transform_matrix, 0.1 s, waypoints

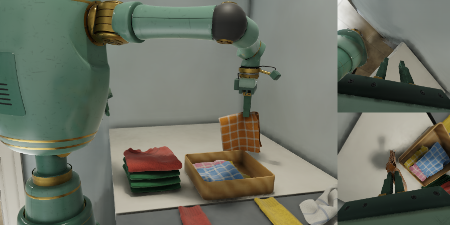R 352 -548 979, 0 0 -100, -99 -13 0, 7. L 374 88 887, 30 0 -95, 91 -30 29, 30. Base. Camera -654 -786 1222, 86 46 -24, 47 -88 1
right matrix: 0.135 -0.991 -0.001 0.352 -0.991 -0.135 0.000 -0.548 0.000 0.001 -1.000 0.979; gripper: 0.007
left matrix: 0.283 0.909 0.305 0.374 0.955 -0.298 0.003 0.088 0.094 0.290 -0.952 0.887; gripper: 0.030
base: 0.000 0.000 0.000

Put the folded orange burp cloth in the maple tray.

right matrix: -0.035 -0.999 -0.001 0.346 -0.999 0.035 0.002 -0.570 -0.002 0.001 -1.000 0.979
left matrix: 0.282 0.908 0.308 0.374 0.955 -0.296 -0.002 0.088 0.090 0.295 -0.951 0.887
